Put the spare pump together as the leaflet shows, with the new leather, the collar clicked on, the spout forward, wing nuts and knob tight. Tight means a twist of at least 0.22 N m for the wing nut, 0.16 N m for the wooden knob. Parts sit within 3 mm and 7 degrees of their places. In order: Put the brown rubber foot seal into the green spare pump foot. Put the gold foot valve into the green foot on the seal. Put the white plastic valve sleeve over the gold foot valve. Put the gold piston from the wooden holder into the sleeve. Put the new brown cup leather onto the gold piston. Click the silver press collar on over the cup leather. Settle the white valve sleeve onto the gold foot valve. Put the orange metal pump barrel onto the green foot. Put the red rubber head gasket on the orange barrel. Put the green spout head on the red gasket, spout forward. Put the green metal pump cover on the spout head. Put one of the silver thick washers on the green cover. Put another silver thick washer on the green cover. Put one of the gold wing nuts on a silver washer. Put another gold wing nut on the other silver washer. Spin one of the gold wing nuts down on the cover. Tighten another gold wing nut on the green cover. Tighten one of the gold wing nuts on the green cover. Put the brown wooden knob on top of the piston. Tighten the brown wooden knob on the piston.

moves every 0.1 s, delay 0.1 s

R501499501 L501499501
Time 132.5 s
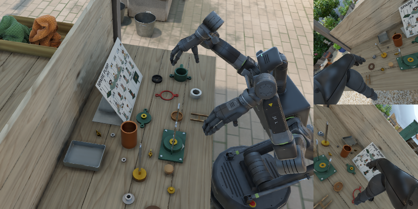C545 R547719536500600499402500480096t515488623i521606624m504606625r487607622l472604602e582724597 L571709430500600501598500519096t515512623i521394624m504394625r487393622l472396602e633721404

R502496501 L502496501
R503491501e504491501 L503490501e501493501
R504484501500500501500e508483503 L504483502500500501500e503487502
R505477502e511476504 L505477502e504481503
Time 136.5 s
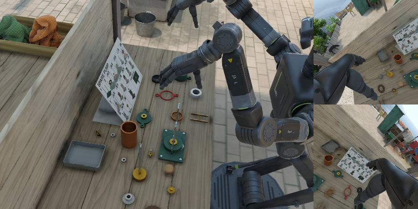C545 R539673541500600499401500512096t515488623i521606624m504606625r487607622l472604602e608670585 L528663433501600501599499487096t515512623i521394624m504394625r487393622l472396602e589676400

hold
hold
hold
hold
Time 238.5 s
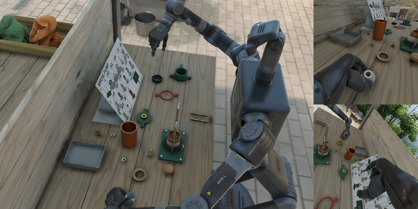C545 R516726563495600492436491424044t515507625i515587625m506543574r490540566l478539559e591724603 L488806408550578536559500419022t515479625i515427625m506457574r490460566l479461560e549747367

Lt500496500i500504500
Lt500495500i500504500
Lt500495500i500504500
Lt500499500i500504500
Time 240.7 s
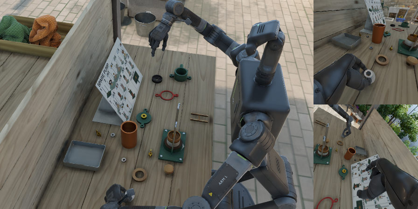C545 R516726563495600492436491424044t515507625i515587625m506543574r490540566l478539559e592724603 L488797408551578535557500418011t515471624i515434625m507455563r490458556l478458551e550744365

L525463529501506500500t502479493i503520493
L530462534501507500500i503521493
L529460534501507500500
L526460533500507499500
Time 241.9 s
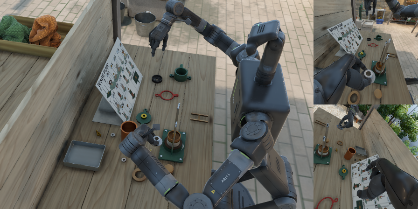C545 R516726564495600493436491424044t515507625i515587625m506543574r490540566l478539559e591724603 L515751447559578520533500406011t515470624i515435625m507455563r490457556l478458551e547733361

L522462538501507500500
L523463537500507500500
L523464537500507500500e476486528
L525465539500507500500e476484531
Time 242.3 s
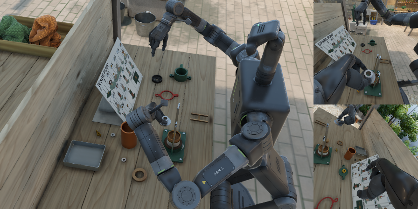C545 R516726564495600493436491424044t515507625i515587625m506543574r490540566l478539559e591724603 L524736463560579515524500403011t515470624i515435625m507455563r490457556l478458551e538730370

L527466539501507500500e477485534
L531472537501508500500e480488534
L532482532500508500500
L522503519500505500500
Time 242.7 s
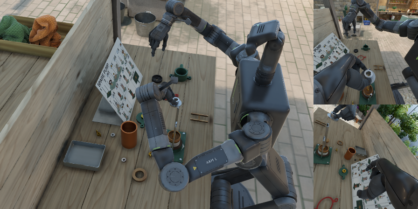C545 R516726564495600492436491424044t515507625i515587625m506543574r490540566l478539559e591724603 L535724479561579508513500401010t515470624i515435625m507455563r490457556l478458551e528724383

L509521505
L501522497501500499500
hold
hold
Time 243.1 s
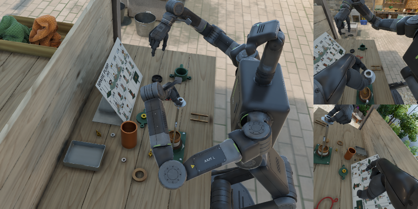C545 R516726563495600493436491424044t515507625i515587625m506543574r490540566l478539559e591724603 L538730481562578506510500400010t515470624i515435625m507455563r490457556l478458551e527727387

hold
hold
R501499499 L499499497501500501500
L498500495502500501500
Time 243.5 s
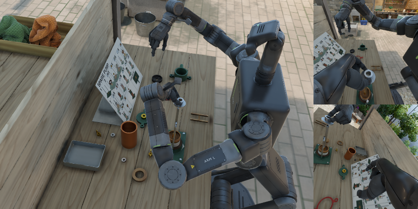C545 R516726564495600492436491424044t515507625i515587625m506543574r490540566l478539559e591724603 L538730482562578506510500400010t515470624i515435625m507455563r490457556l478458551e527727387

hold
hold
hold
L501499499
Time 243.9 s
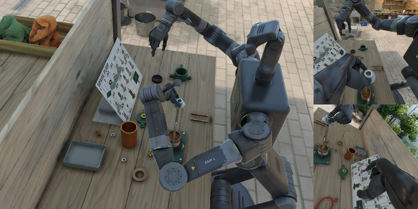C545 R516726564495600492436491424044t515507625i515587625m506543574r490540566l478539559e591724603 L538730481561579508510502401010t515470624i515435625m507455563r490457556l478458551e528728386

hold
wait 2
L501499497
hold
hold
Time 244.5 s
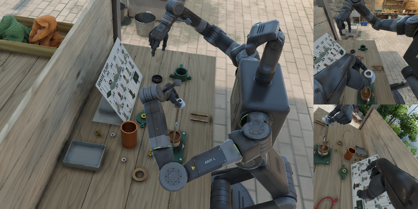C545 R516726564495600492436491424044t515507625i515587625m506543574r490540566l478539559e591724603 L538730481561579508510502401010t515470624i515435625m507455563r490457556l478458551e528728385

hold
L501498501499500499500
L501498503
L501498503499500499500
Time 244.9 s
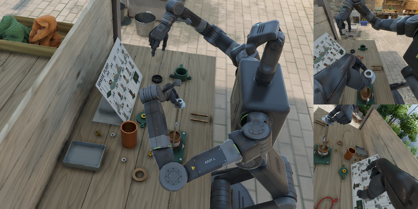C545 R516726564495600492436491424044t515507625i515587625m506543574r490540566l478539559e591724603 L538730481562578507510501400010t515470624i515435625m507455563r490457556l478458551e528728386

hold
hold
hold
L501501498
L501503497
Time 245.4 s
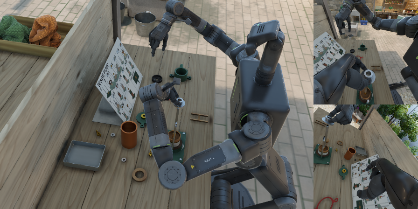C545 R516726564495600492436491424044t515507625i515587625m506543574r490540566l478539559e591724603 L538730482563578506510500400010t515470624i515435625m507455563r490457556l478458551e527727387

L501505498
L501505499
L501505499
L500505499
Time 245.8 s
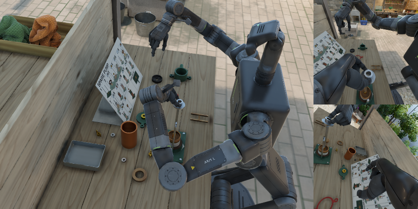C545 R516726564495600492436491424044t515507625i515587625m506543574r490540566l478539559e591724603 L538732481563578506510500400010t515470624i515435625m507455563r490457556l478458551e528728386

L500505499
L501505498
L502505498
L501507498
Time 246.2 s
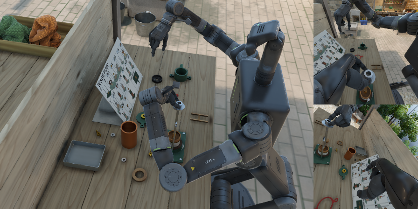C545 R516726564495600492436491424044t515507625i515587625m506543574r490540566l478539559e591724603 L538735481563578506510500400010t515470624i515435625m507455563r490457556l478458551e529730386

L500511499
L500517500
L501524500
L502530499
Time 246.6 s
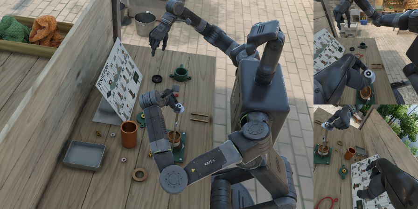C545 R516726564495600492436491424044t515507625i515587625m506543574r490540566l478539559e591724603 L538740482563578506510500400010t515470624i515435625m507455563r490457556l478458551e530733386

L502532498e508513495
L502533499e508513496
L501533499e508513497
L501533499
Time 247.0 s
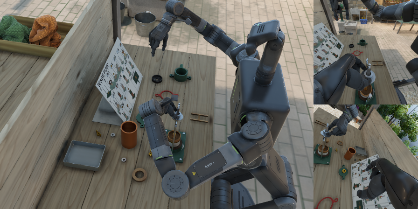C545 R516726564495600492436491424044t515507625i515587625m506543574r490540566l478539559e592724603 L538753482563578506510500400010t515470624i515435625m507455563r490457556l478458551e533738384

L501533498
L501534498
L501534497
L500532498
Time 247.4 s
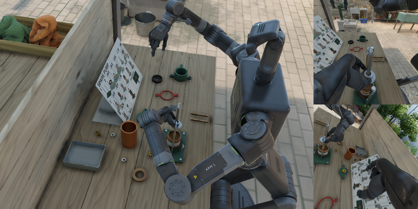C545 R516726564495600492436491424044t515507625i515587625m506543574r490540566l478539559e592724603 L538769481563578506510500400010t515470624i515435625m507455563r490457556l478458551e537746383

L500526499
L500521499
L501515499
L501511499
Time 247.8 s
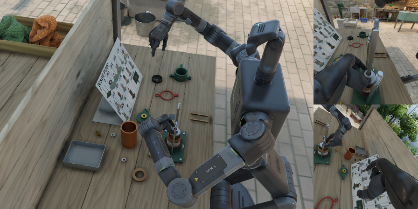C545 R516726564495600492436491424044t515507625i515587625m506543574r490540566l478539559e592724603 L538779481563578506510500400010t515470624i515435625m507455563r490457556l478458551e539749384

L501508499
L500507499
L501507499
L501506499
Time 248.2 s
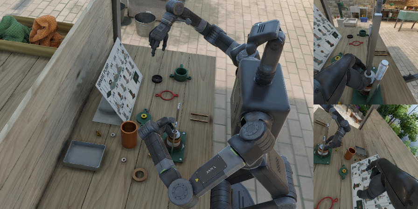C545 R516726564495600492436491424044t515507625i515587625m506543574r490540566l478539559e592724603 L538783481563578506510500400010t515470624i515435625m507455563r490457556l478458551e540751384

hold
hold
L501499498
hold
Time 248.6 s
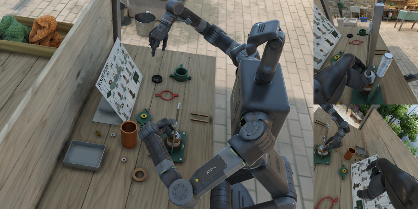C545 R516726564495600492436491424044t515507625i515587625m506543574r490540566l478539559e592724603 L538785481563578506510500400010t515470624i515435625m507455563r490457556l478458551e541752384

hold
L501501499
L501504499
L501506499
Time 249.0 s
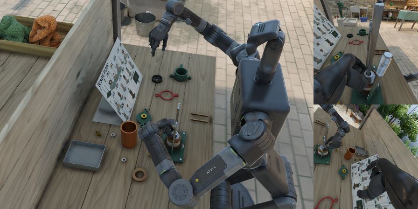C545 R516726564495600492436491424044t515507625i515587625m506543574r490540566l478539559e592724603 L538785481563578506510500400010t515470624i515435625m507455563r490457556l478458551e541752384

L501505499
L501506499
L502506499
L502506499
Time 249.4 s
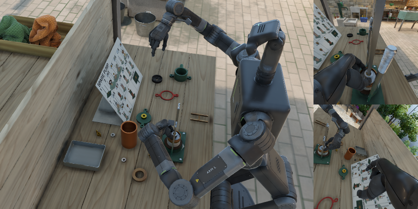C545 R516726564495600492436491424044t515507625i515587625m506543574r490540566l478539559e592724603 L538787481563578507510501400010t515470624i515435625m507455563r490457556l478458551e541753384

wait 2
L503503499
L503501498
L503499498
L503497499
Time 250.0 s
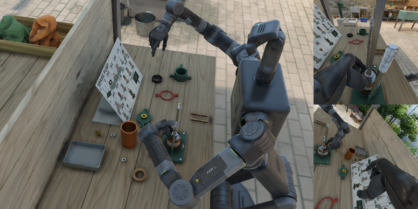C545 R516726564495600492436491424044t515507625i515587625m506543574r490540566l478539559e592724603 L538787481563578507510501400010t516470624i515435625m507455563r490457556l478458551e541753384

L503495499
L502494499e497495499
hold
Lt502481494i504521492
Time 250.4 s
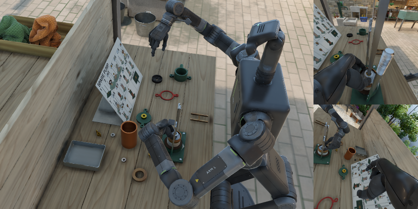C545 R516726564495600492436491424044t515507625i515587625m506543574r490540566l478539559e592724603 L538786481563578506510500400010t514470624i515435625m507455563r490457556l478458551e541752384

hold
hold
hold
hold
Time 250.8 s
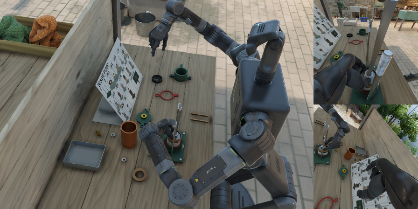C545 R516726564495600492436491424044t515507625i515587625m506543574r490540566l478539559e592724603 L538786481563578506510500400010t513470624i516436625m507455563r490457556l478458551e541752384

L501496499
Lt504480494
L500496499
hold
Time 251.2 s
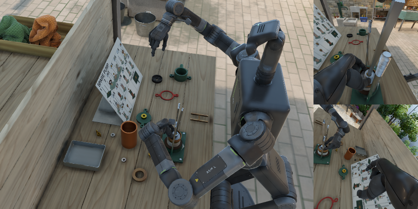C545 R516726564495600492436491424044t515507625i515587625m506543574r490540566l478539559e592724603 L538785481563578506510500400010t513470624i516436625m507455563r490457556l478458551e541752384

hold
hold
L501492499t505480494
L500487499
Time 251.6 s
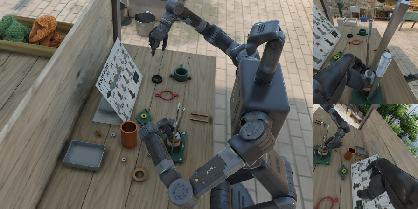C545 R516726564495600492436491424044t515507625i515587625m506543574r490540566l478539559e592724603 L538785481562578506510500400009t513470624i516436625m507455563r490457556l478458551e541752384

L500489499
Lt503485494i501512496
Lt501489495
Li501508498
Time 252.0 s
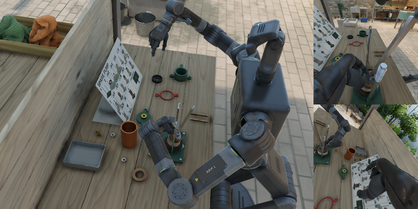C545 R516726564495600492436491424044t515507625i515587625m506543574r490540566l478539559e592724603 L538782481563578507510500401000t516459622i518448621m507455563r490457556l478458551e540750384

Lt500505503i499493504m500501512r500502510l501503508
Lt500504503i499494503
Lt500501503i499497503
Lt500498501i500502501l500500502
